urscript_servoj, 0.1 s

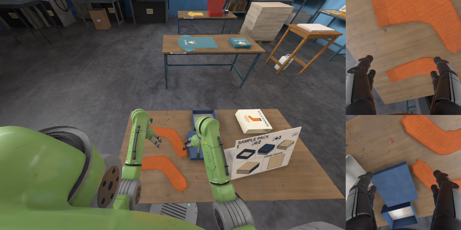R joints -28 -30 70 75 112 157 50, 389 -34 183, 0 0 -100, 0 100 0, 126, tips 18 -74 147, 18 74 147, -18 74 147, -18 -74 147. L joints 14 -39 65 84 56 -143 132, 374 271 138, 0 0 -100, 0 -100 0, 126, tips 18 74 147, 18 -74 147, -18 -74 147, -18 74 147. Torso joints 818. Base. Camera 108 26 838, 58 18 -79, 30 -96 0
servoj([-0.4847, -0.5159, 1.2291, 1.3118, 1.9622, 2.7350, 0.8761]) # right
rq_move(0) # right
set_thumb([0.018, -0.074, 0.147]) # right
set_index([0.018, 0.074, 0.147]) # right
set_middle([-0.018, 0.074, 0.147]) # right
set_ring([-0.018, -0.074, 0.147]) # right
servoj([0.2398, -0.6870, 1.1422, 1.4725, 0.9792, -2.4945, 2.3103]) # left
rq_move(0) # left
set_thumb([0.018, 0.074, 0.147]) # left
set_index([0.018, -0.074, 0.147]) # left
set_middle([-0.018, -0.074, 0.147]) # left
set_ring([-0.018, 0.074, 0.147]) # left
set_torso([0.818])
set_base([0.000, 0.000, 0.0000])

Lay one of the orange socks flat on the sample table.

servoj([-0.4840, -0.5253, 1.2320, 1.3211, 1.9623, 2.7351, 0.8753]) # right
servoj([0.2371, -0.6953, 1.1446, 1.4804, 0.9787, -2.4949, 2.3129]) # left
set_base([0.013, 0.010, -0.0095])
